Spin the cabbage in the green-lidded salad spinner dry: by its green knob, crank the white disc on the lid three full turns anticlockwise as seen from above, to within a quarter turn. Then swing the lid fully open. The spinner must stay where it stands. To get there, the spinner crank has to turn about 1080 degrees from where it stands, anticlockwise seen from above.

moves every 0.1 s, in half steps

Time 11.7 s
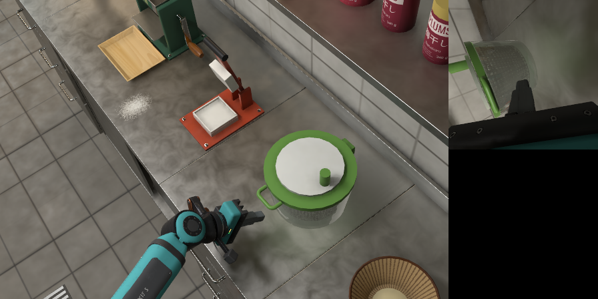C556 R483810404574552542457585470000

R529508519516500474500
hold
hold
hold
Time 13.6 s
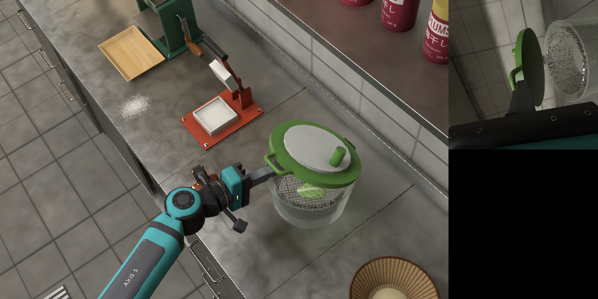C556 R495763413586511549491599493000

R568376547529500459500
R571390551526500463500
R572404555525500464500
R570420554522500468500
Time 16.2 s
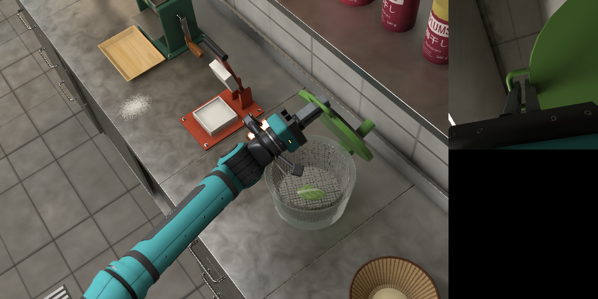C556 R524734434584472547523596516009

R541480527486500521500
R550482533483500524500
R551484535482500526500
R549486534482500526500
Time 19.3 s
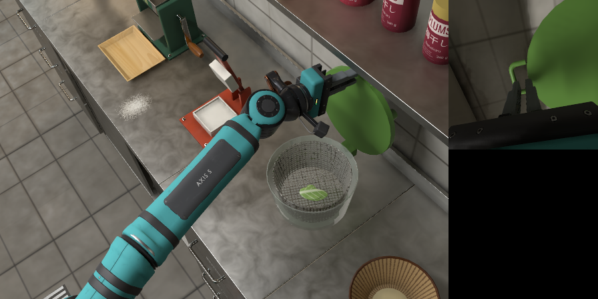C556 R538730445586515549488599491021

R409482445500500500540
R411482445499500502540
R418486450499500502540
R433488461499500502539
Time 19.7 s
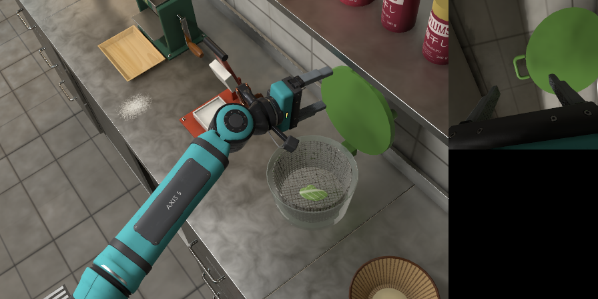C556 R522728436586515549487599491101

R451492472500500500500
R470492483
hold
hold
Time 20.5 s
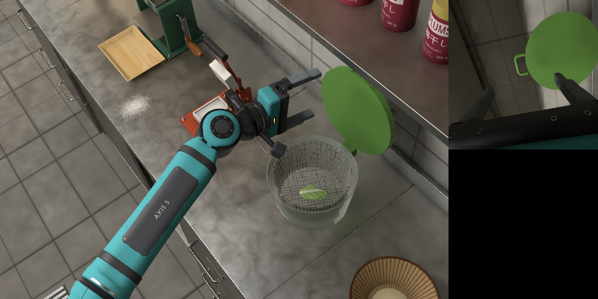C556 R517727433586515549487599491110

hold
hold
hold
hold
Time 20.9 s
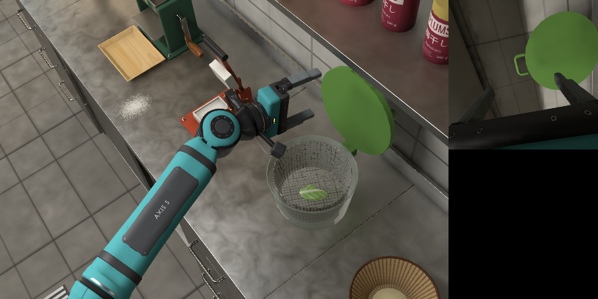C556 R517727433586515549487599491110

done
